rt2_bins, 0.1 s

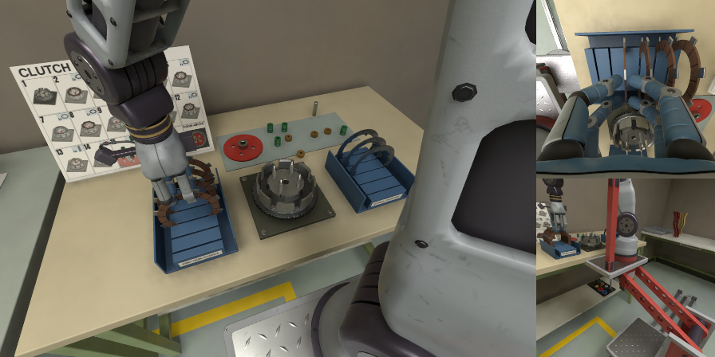R 608 235 1006, 0 0 -100, 100 0 0, 7, tips 18 -11 146, 18 11 146, -18 11 146, -18 -11 146. Base. Head -19 49. Camera 287 165 1373, 62 -21 -76, -32 -95 0

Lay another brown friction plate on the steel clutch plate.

0 128 128 126 128 128 128 243 128 128 128 128 128 128 128 128 128 128 128 128 128 128 128 128 128
